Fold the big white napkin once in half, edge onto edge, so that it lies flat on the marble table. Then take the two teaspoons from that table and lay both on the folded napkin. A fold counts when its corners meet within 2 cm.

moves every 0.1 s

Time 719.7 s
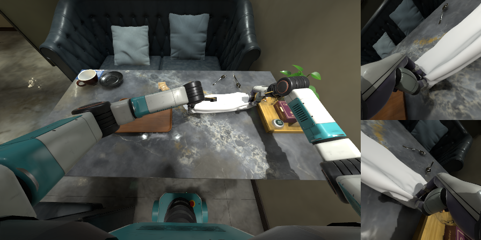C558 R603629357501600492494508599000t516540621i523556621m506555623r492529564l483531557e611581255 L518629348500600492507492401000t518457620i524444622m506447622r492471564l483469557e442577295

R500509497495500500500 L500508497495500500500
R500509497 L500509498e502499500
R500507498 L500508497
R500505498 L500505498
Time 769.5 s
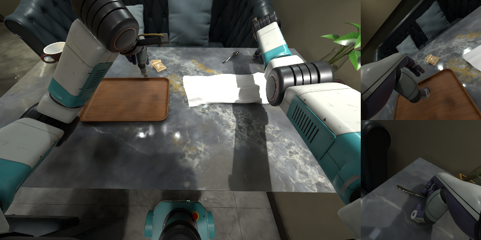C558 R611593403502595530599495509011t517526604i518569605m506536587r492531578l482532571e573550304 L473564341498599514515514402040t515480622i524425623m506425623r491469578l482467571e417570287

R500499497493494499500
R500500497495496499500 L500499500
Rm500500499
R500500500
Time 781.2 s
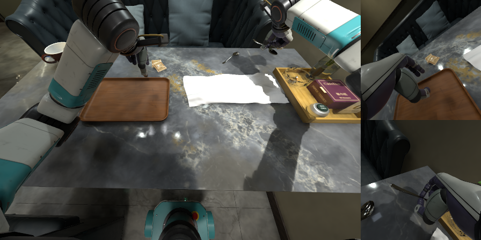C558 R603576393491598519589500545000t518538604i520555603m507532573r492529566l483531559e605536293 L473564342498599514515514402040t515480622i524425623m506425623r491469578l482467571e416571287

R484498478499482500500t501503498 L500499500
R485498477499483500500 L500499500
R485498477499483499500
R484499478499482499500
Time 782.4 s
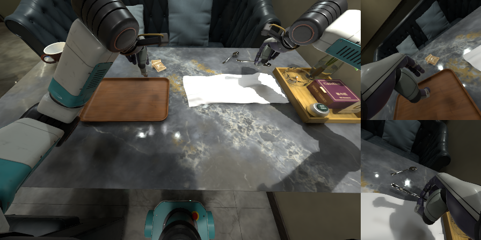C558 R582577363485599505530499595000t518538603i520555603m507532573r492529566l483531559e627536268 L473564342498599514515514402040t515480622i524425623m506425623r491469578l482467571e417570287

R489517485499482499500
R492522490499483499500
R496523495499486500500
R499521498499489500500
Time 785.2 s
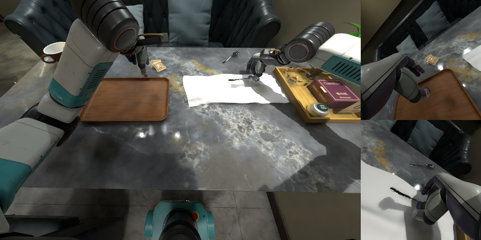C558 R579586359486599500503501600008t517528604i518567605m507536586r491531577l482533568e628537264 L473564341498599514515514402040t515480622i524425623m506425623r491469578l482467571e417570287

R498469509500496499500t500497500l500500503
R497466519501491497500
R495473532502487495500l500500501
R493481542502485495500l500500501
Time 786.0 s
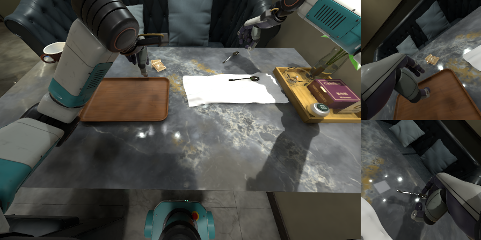C558 R574571392499600501464498593010t518527604i518568605m506536586r491532578l482532570e610533289 L473564341498599514515514402040t515480622i524425623m506425623r491469578l482467571e417570287

R494507542504484494500e455497534
R495518535504485494500
R497525522503485494500
R498527510503484494500
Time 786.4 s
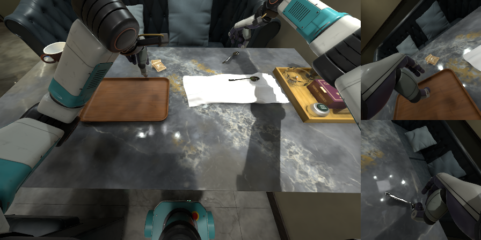C558 R572579404506600506442499582010t518527604i518568605m506536586r491532578l481532570e590533302 L473564341498599514515514402040t515480622i524425623m506425623r491469578l482467571e417570287

R500523502503486495500
R500516500502490496500
R500508500501494497500
hold
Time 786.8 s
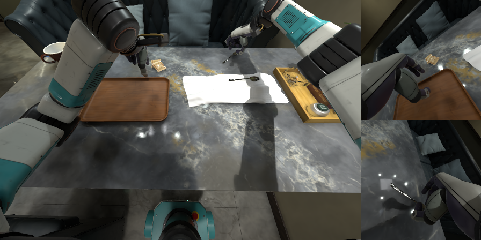C558 R572585405510599509432500573010t518527604i518568605m506536586r491532578l481532570e584535304 L473564341498599514515514402040t515480622i524425623m506425623r491469578l482467571e417570287

hold
hold
R500505500t500501500
R500512500t500503499i500498499m500500499r500499498l501500499
R500516499t500501500i500499500m500500501r500499500l501500500
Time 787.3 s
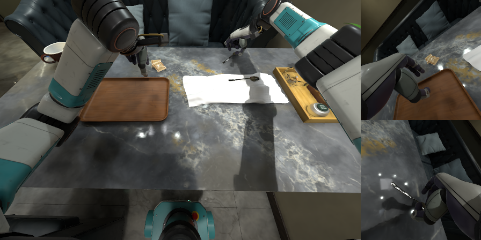C558 R572588405510599509432500573009t518528604i518568605m506536586r491532578l482532570e583536305 L473564341498599514515514402040t515480622i524425623m506425623r491469578l482467571e417571287

R500515499501501500500t500501500
R500510500t500503499i500497499m500499498r500499497l501500498
R501506500t500499500i500500501m500501500r500500499l500500501
R500502500t500502499i500497499m500500499r500500498l501500500
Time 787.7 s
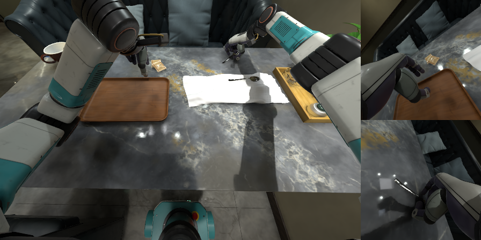C558 R572593405510599510432500574006t518530603i518566604m507535585r492531577l482532569e583539304 L473564341498599514515514402040t515480622i524425623m506425623r491469578l482467571e417570287

Rt500499501i500500501m500501501r500501501l500500502
Rt500500501i500499500
Rt500501500i500498500l500500501
Rt500501500i500498500l500501501
Rt500504500i501496499
Rt500504500i501495499
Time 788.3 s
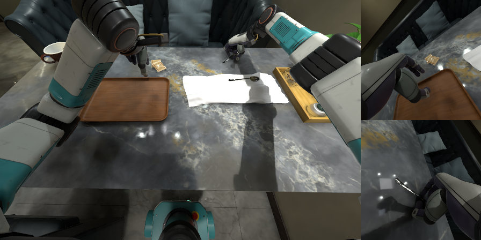C558 R572593405510599510432500574004t517531604i518563605m507536586r492532578l481532571e582539304 L473564341498599514515514402040t515480622i524425623m506425623r491469578l482467571e417570287

Rt500504500
Rt500503500i500496499
Rt500502500i500496499
Rt500502500i500496499
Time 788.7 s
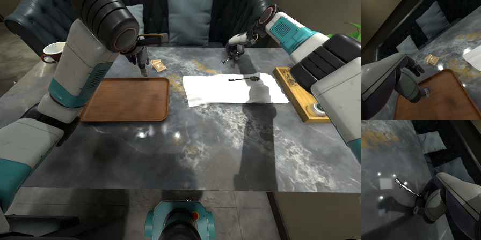C558 R572593405510599510432500574000t517536604i519557603m507536586r492532578l481533571e582539304 L473564341498599514515514402040t515480622i524425623m506425623r491469578l482467571e417570287

Rt500503500i501496499
Rt500504500i501496499
Rt500501500i500500501
Rt500502498i500498499m500499499r500499498l501500498
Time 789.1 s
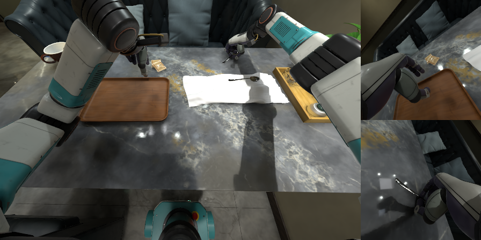C558 R572593405510599510432500574000t517537604i520555603m507536586r492532578l481533571e582539304 L473564341498599514515514402040t515480622i524425623m506425623r491469578l482467571e417571287

Rt501503497m500498496r500499496l502499496
Ri501495497
Rt501503498m500498496r500499496l502499496
Rt500503499m500498496r500499496l501499496
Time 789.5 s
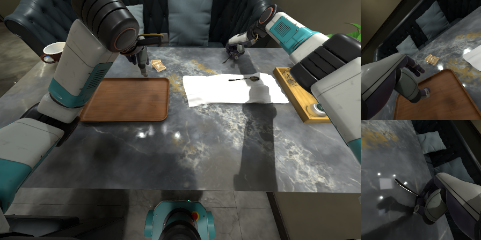C558 R572593405510599510432500574000t518538603i520554603m507534582r492531574l483531565e582539304 L473564341498599514515514402040t515480622i524425623m506425623r491469578l482467571e417570287

Rm500499496r500499496l501499496
Rm500499496r500499496l501499496
Rm500499496r500499496l501500497
Rm500499496r500499496
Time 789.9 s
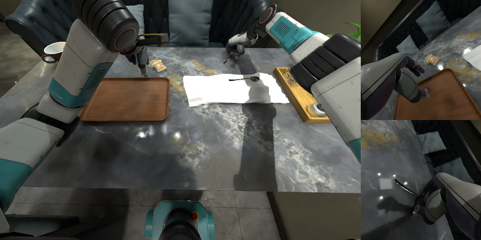C558 R572593405510599510432500574000t518538604i520554603m507533577r492529569l483530561e582539304 L473564341498599514515514402040t515480622i524425623m506425623r491469578l482467571e417570287

Rm500500496r500499496l500501499
hold
hold
R502501499
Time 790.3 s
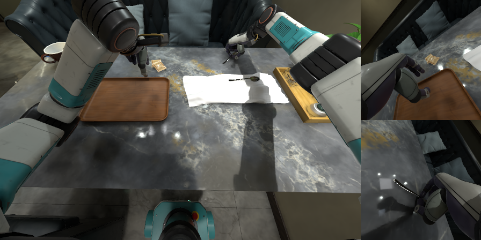C558 R572593405510599510432500574000t518538604i520554603m507533574r492529567l483531559e583539304 L473564341498599514515514402040t515480622i524425623m506425623r491469578l482467571e417571287

hold
R501500500m500500499r500501498l501500500 L499499500
hold
hold
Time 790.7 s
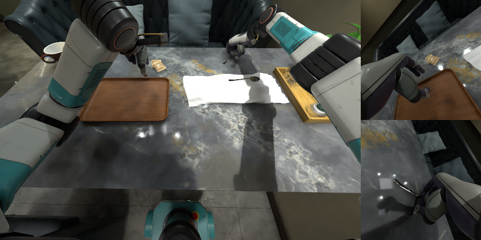C558 R573593405510599510433500574000t518538604i520554602m507533573r492529566l483531559e583539304 L473564342498599514515514402040t515480622i524425623m506425623r491469578l482467571e417570287

R500497500
R500493500
R500488500t501504498r499500498
R500485499t501505498
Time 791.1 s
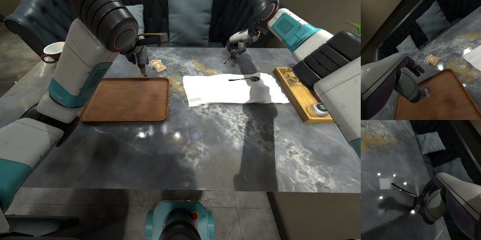C558 R573589405510599510433500574000t518539604i520553602m507533573r492529566l483531559e583538304 L473564342498599514515514402040t515480622i524425623m506425623r491469578l482467571e417570287

R500480499
R499476499
R498473497
R498474494
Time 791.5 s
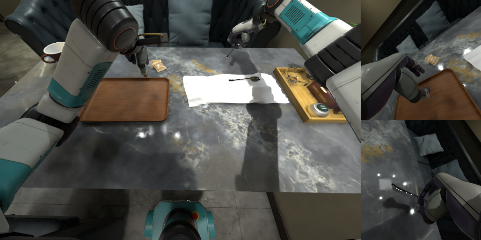C558 R572579404510599510433500574000t518540604i520553602m507533573r492529566l483531559e587535303 L473564341498599514515514402040t515480622i524425623m506425623r491469578l482467571e417570287

R498484495
R499494498
L500500500
R499499501
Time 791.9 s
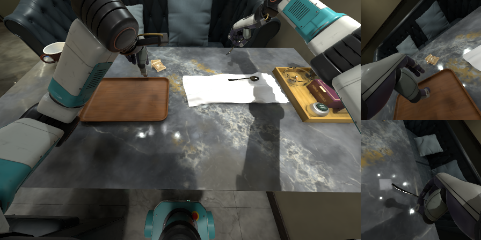C558 R572577404510599510432500574000t518540604i520553602m507533573r492529566l483531559e589534303 L473564341498599514516514402040t515480622i524425623m506425623r491469578l482467571e417570287

hold
hold
hold
R498500496501504501500e513501494
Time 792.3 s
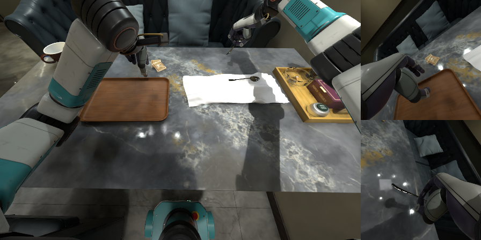C558 R572577404510599510433499574000t518540604i520553602m507533573r492529566l483531559e589533303 L473564342498599514516514402040t515480622i524425623m506425623r491469578l482467571e417570287

R496500491502508503500
R492500484503510504500
R486500479504511505500
R481500473505512505500
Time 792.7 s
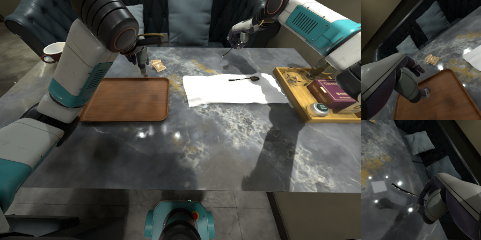C558 R567577397506599514446491584000t518540604i520553602m507533573r492529566l483531559e602536295 L473564341498599513515514402040t515480622i524425623m506425623r491469578l482467571e417570287

R479500469505513506500
R477501467504512506500
R476500467504512506500
R476500467504512506500
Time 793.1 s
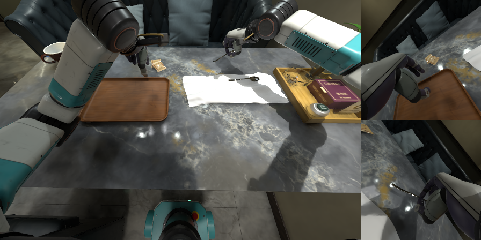C558 R557577382501598521464481591000t518540604i520553602m507533573r492529566l483531559e613540285 L473564341498599513515514402040t515480622i524425623m506425623r491469578l482467571e417571287

R477500467504513506500
R477500468504513505500e507507490
R477501468504512505500
R477502468504512506500
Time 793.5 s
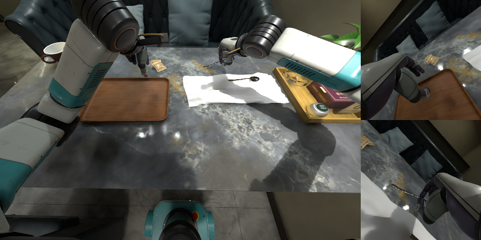C558 R547578368498596527483473595000t518540604i520553602m507533573r492529566l483531559e616544280 L473564341498599514515514402040t515480622i524425623m506425623r491469578l482467571e417571287

R478505469504513506500
R481513473504511504500
R485522479503508503500
R490526487501504502500
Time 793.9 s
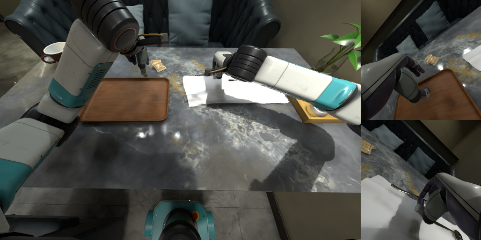C558 R539585358496594533499467594000t518540604i520553602m507533573r492529566l483531559e614552278 L473564341498599514515514402040t515480622i524425623m506425623r491469578l482467571e417571287

R496523495e497509498
R500515499
R500508500
hold
